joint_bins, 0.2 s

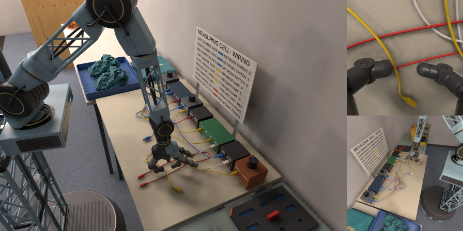R joints 20 45 5 126 -25 5 7, 563 -129 26, 9 1 -100, 100 3 9, 32, tips 0 -29 158, 30 125 157, 0 27 160, -30 125 157. Torso joints 606. Base. Camera 413 -843 909, 19 76 -62, 97 -23 1

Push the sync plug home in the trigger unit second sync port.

133 120 134 130 129 136 126 54 128 128 128 128 128 128 128 128 128 128 128 128 128 128 128 128
